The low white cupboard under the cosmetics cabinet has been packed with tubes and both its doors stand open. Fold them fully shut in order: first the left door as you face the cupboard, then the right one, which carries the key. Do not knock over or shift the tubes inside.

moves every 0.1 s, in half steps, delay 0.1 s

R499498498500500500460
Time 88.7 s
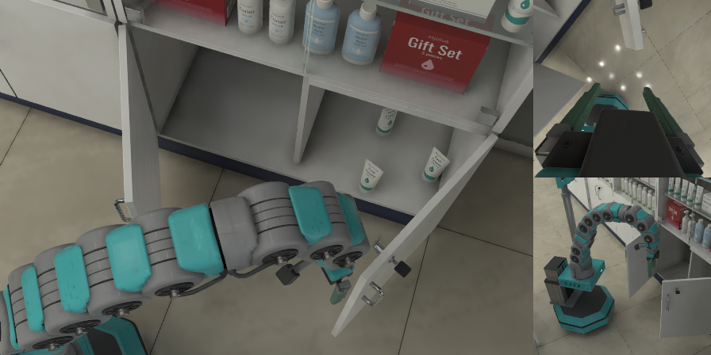C567 R533794329500600500545500411080e475710314

R484498505502500499460
R461500516502498499460
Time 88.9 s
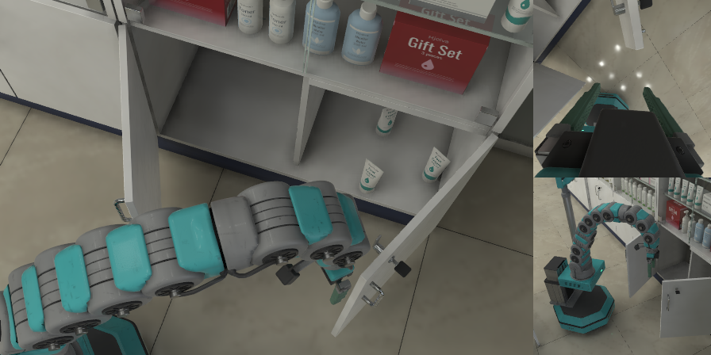C567 R532794330500600500545500411080e475710314

R435496527501496497500
R413496534501496497463
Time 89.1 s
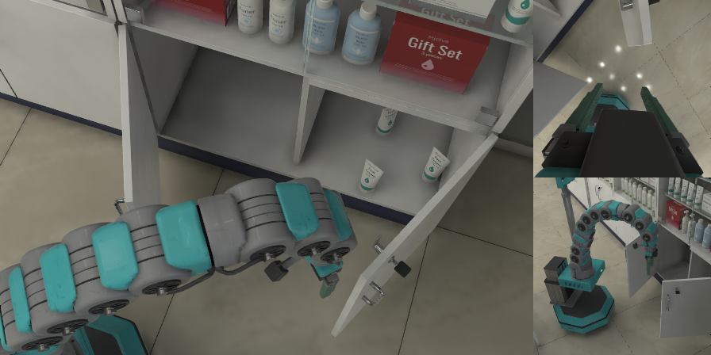C567 R527794332501600500546500411067e471708314

R407492538502496496500
R403492536503496498500
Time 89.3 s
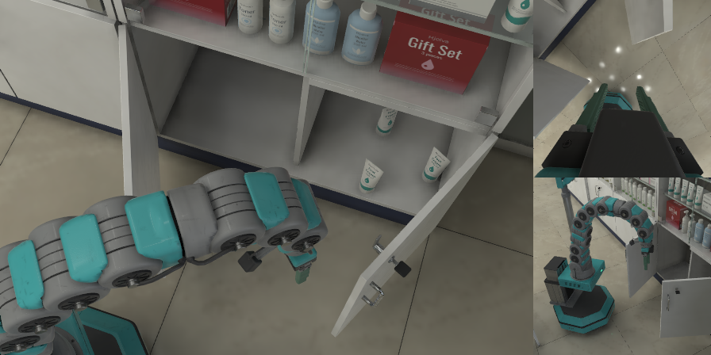C567 R517794336503600501547499412049e462705315

R406490537503496498500
R405490535502496499500
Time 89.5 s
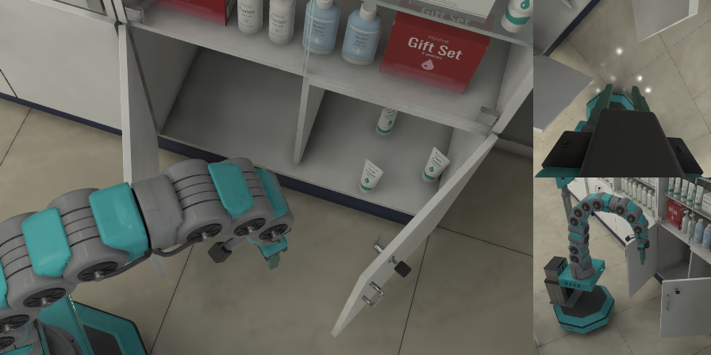C567 R506793340505600502548499412034e452703316

R403490536503496501500
R404488538503496498500
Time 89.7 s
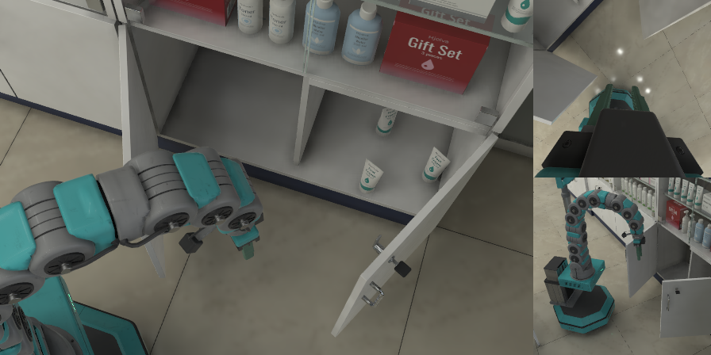C567 R495792344506600502550499413034e443701318

R403492536503496498500
R403492536503496498500
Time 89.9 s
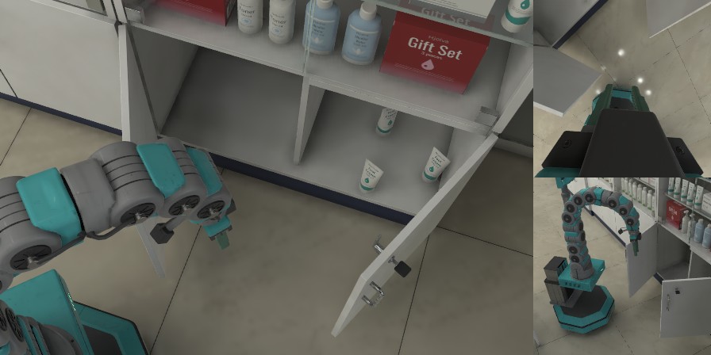C567 R485792349508600504551499414034e432699318

R401496537503496501500
R403496540503494501500
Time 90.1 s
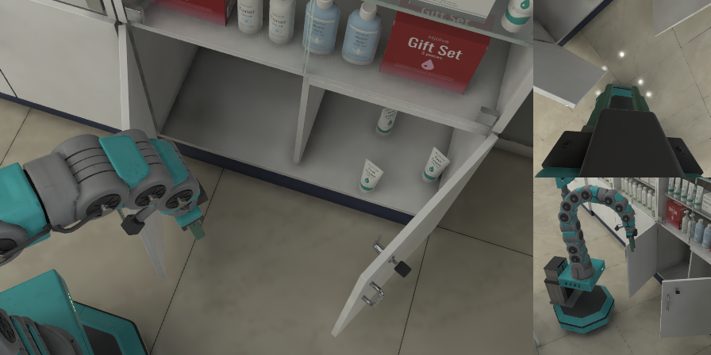C567 R474791353509599505552500415034e422698319

R405498539502494499500
R405504539502496499500
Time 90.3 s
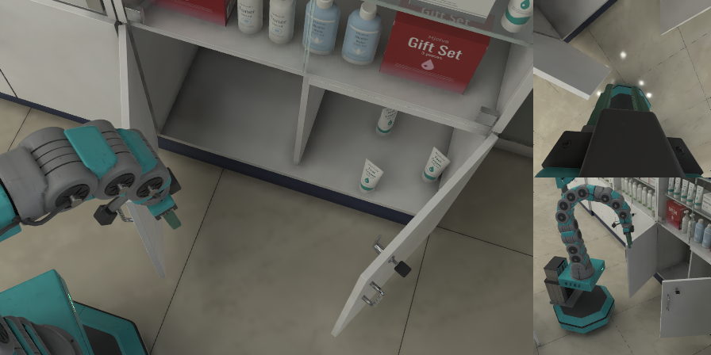C567 R463791357510599506554500416034e413698320

R407510543503496498500e444506491
R409514546503496498500e465504483
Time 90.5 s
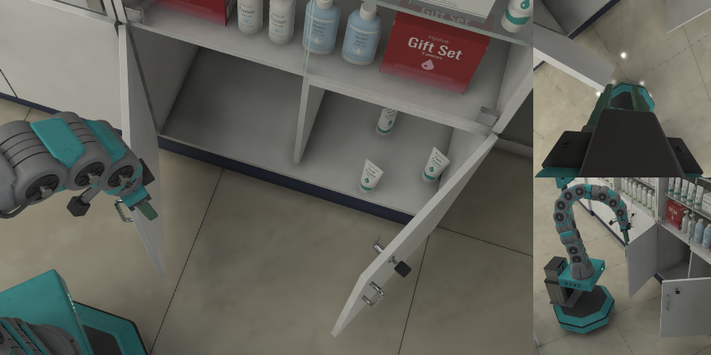C567 R453792362511599507555499416034e404699321

R413522549504496500500e475506494
R418534550502496499500e478510510
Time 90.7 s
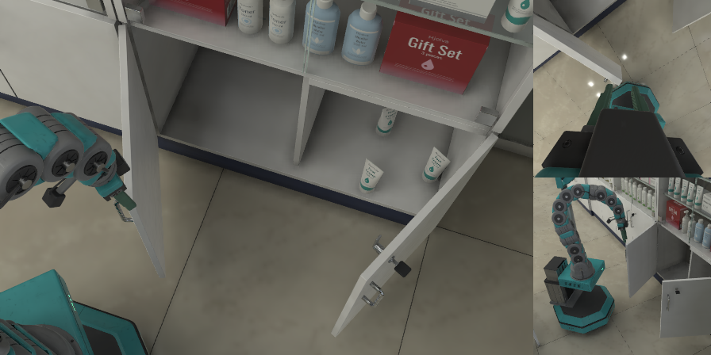C567 R443794367513599508556500417034e399700319

R428550551502494499500e489516525
R443562554503494498500e497522539
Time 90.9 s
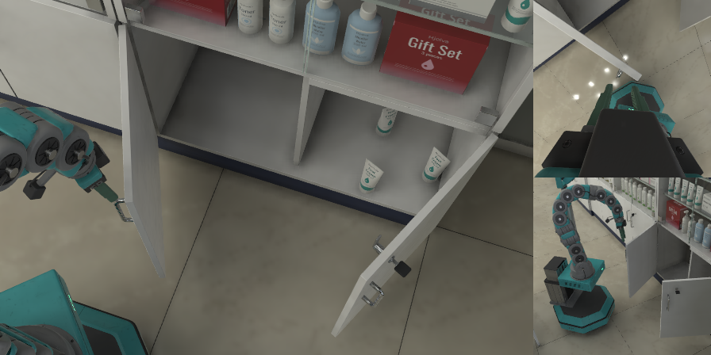C567 R434799373514599509557499418034e396701320

R463562545503496498500e502522543
R482554533
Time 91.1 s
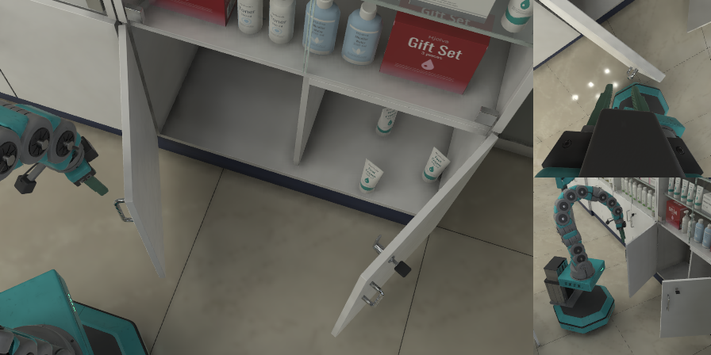C567 R429806379515598510559499419034e396704324

R496536516503498501500
R501512509
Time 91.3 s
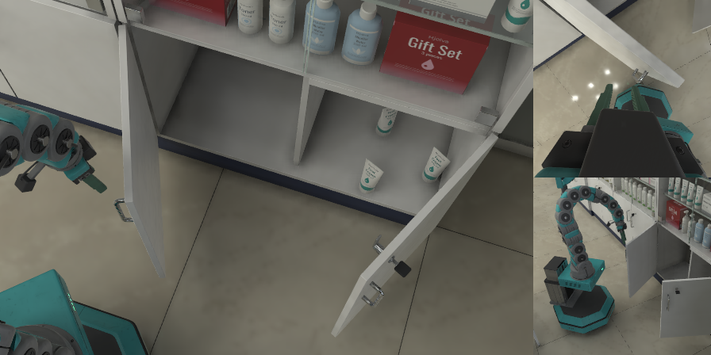C567 R428812381515598510559499419034e396706329

R501500502
hold
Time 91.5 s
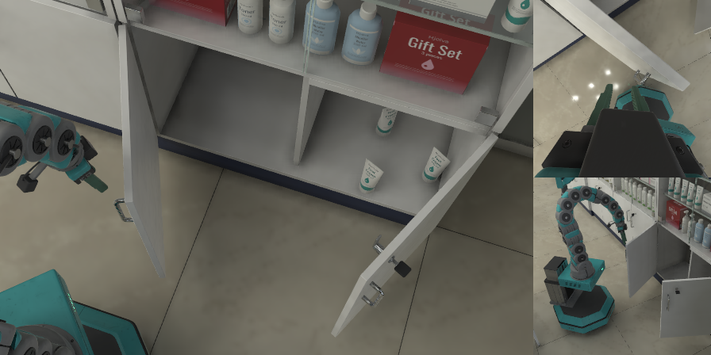C567 R428812382515598511560500420034e396707330

hold
R513498502
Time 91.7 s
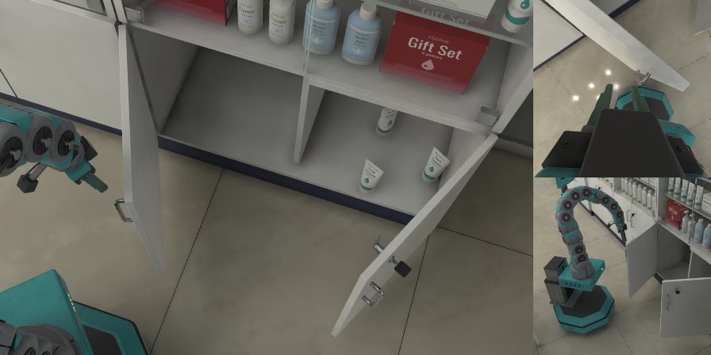C567 R428812382515598511560500420034e396707330

R531498505
R542500505
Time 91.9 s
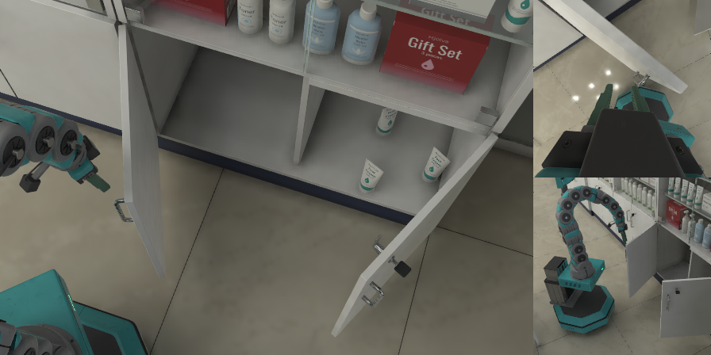C567 R430812382515598511560500420034e397707330

R544500504502498499500
R550498506502496496500
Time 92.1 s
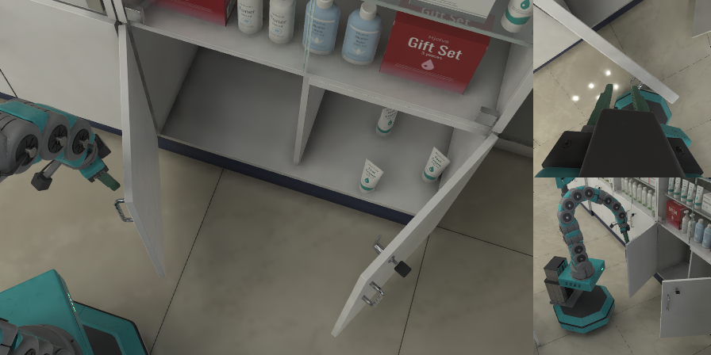C567 R435812383514598511560500420034e401707332

R559498505505492493500
R571500510508488490500
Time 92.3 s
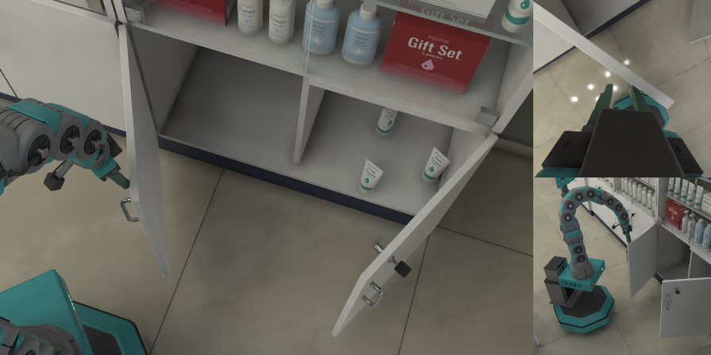C567 R440812384516598512562500421034e405706332

R582500517510486489500
R590500524511484487500
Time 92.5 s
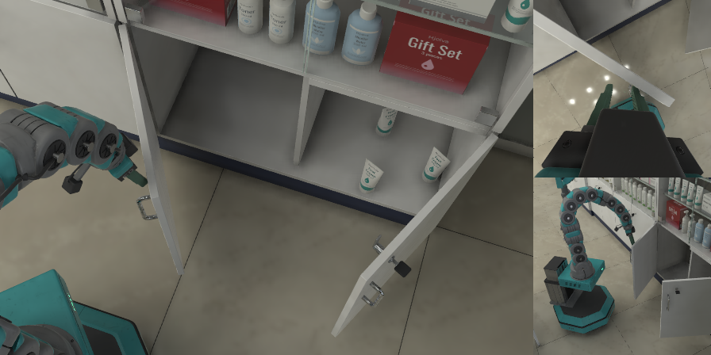C567 R449812385518597517566500425034e409707332

R594500531513484486500
R595500535514484487500
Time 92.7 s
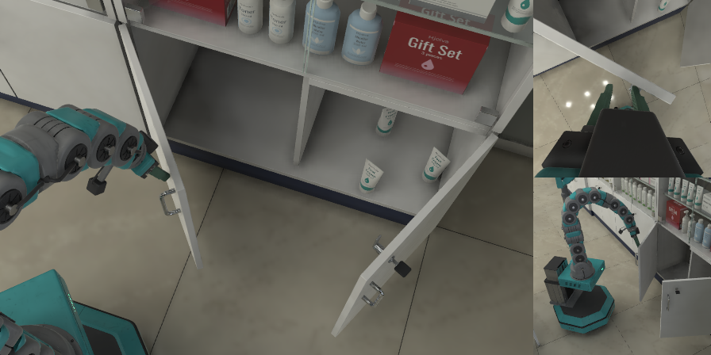C567 R459812388522595522570500429034e416707333

R592498543514482487500
R589498550515482486500
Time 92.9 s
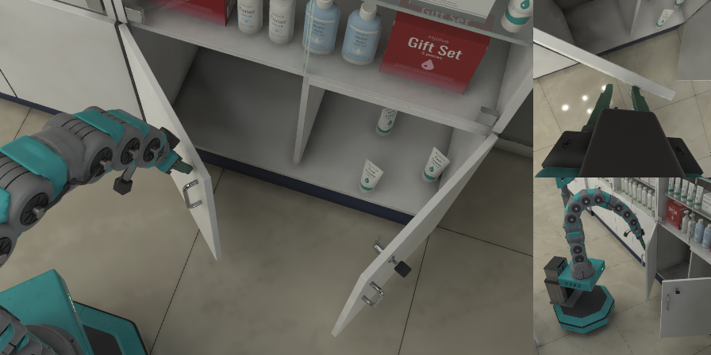C567 R470812393524593527575501433034e424709333

R585498559515484486500
R582498565516484488500
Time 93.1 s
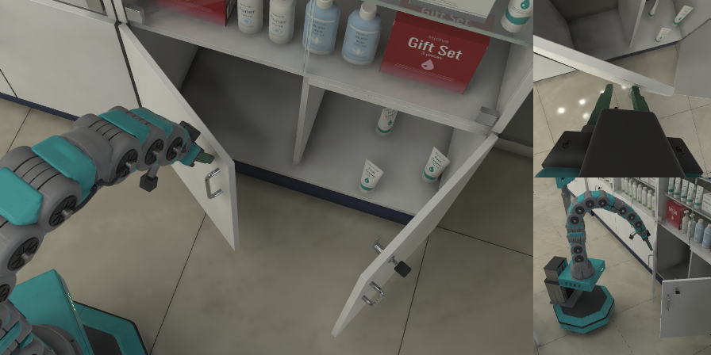C567 R480812399526591534579500439034e433710334

R575500569516482488500
R568498574516482488500
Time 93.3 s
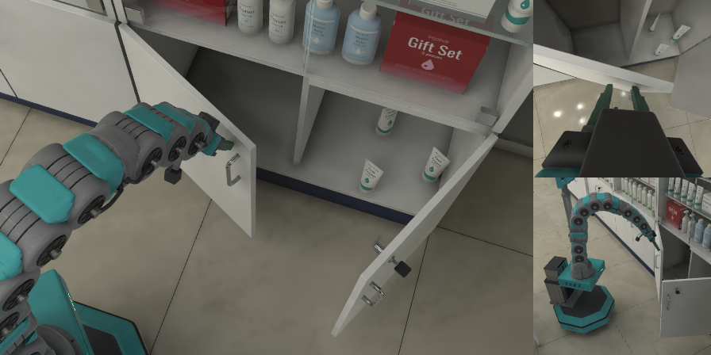C567 R488813406526588540583501444034e441713336

R564494578517484490500
R553500575517484490500
